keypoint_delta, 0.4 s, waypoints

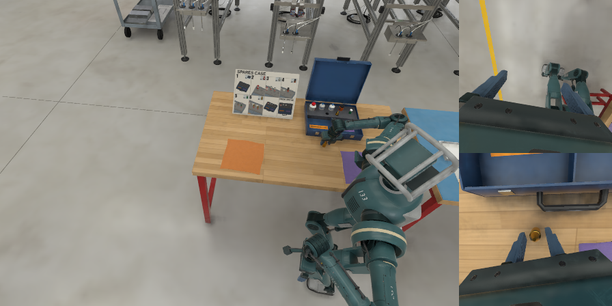R 601 1237 1054, -2 97 24, 100 0 7, 39. L 284 1056 286, 0 100 0, 31 0 95, 110. Base. Camera 1272, 0 79 62, 100 0 0

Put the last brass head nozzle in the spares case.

R500500500506501501494501500 L500500499 B501500500
